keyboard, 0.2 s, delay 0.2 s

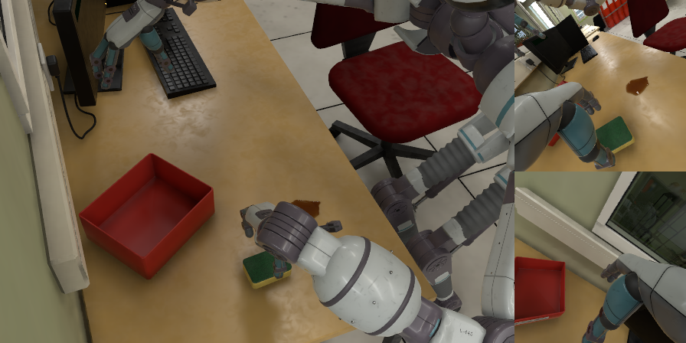R -259 798 1000, 0 100 0, -94 0 -35, 119, tips 21 -14 152, 30 130 154, 6 130 155. L 30 1017 684, -1 100 0, 41 0 -91, 95, tips 21 0 153, 30 -115 155, 6 -116 155. Camera 1105, 1 75 66, 100 -1 0

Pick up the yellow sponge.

L> f15 s1 x1 index 0 -1 0
